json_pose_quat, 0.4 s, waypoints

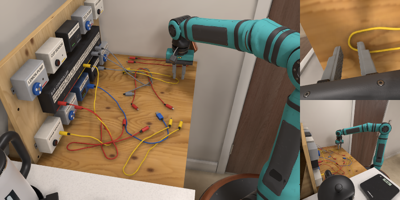R 258 -531 32, 0 0 -100, 94 -35 0, 26. Camera 555 428 738, -13 -75 -65, -98 18 -1
{"arm": {"position": [0.258, -0.531, 0.032], "rotation": [0.003, -0.823, -0.568, 0.001], "gripper": 0.026}}

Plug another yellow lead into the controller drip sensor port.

{"arm": {"position": [0.258, -0.531, 0.014]}}
